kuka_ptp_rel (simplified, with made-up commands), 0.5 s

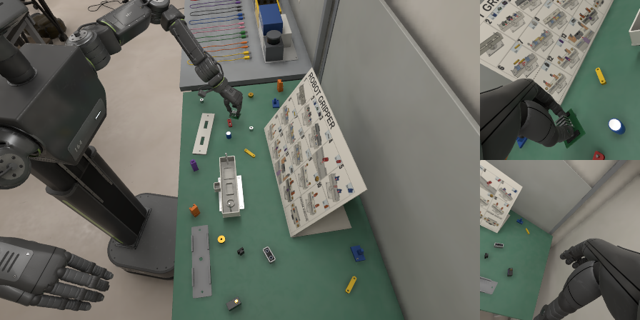R joints 17 116 12 108 -69 74 -158, 414 -389 513, 0 0 -100, 100 0 0, 81, tips 13 -10 103, 18 89 104, 3 90 105, -11 90 102, -24 88 86. L joints 95 75 -126 114 44 -33 54, 474 321 107, 0 0 -100, -98 21 0, 5, tips 13 -26 105, 14 -50 106, 6 -38 53, -9 -35 48, -18 -35 43. Torso joints 799. Base. Camera 690 -424 912, -16 54 -83, 98 18 -7

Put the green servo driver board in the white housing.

R: PTP_REL {A1 0.09, A2 -0.03, A3 -0.03, A4 0.03, A5 -0.01, A6 0.04, A7 0.00}
L: PTP_REL {A1 5.32, A2 -14.56, A3 3.33, A4 -2.35, A5 34.68, A6 1.50, A7 -40.63}
L: GRIP(0.0)
